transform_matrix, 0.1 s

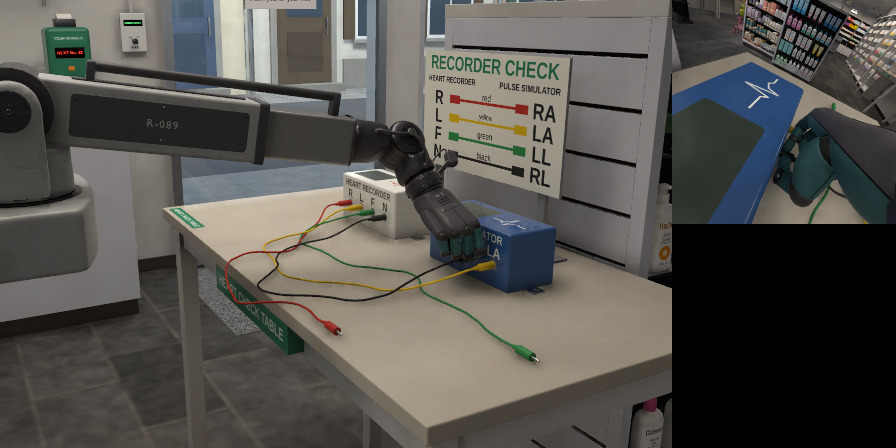R 712 -183 870, 26 0 -97, 2 -100 0, 0, tips 16 38 104, 19 57 103, 7 33 70, -8 29 64, -17 31 57. Base. Camera -12 -1136 1270, 43 86 -27, 89 -45 0
matrix: 0.965 0.015 0.260 0.712 0.015 -1.000 0.002 -0.183 0.260 0.003 -0.966 0.870; gripper: 0.000; thumb: 0.016 0.038 0.104; index: 0.019 0.057 0.103; middle: 0.007 0.033 0.070; ring: -0.008 0.029 0.064; little: -0.017 0.031 0.057
base: 0.000 0.000 0.000

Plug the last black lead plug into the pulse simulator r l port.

matrix: 0.966 0.020 0.258 0.717 0.021 -1.000 0.003 -0.182 0.258 0.003 -0.966 0.869; thumb: 0.019 0.053 0.094; index: 0.022 0.043 0.093; ring: -0.008 0.029 0.063; little: -0.016 0.031 0.057
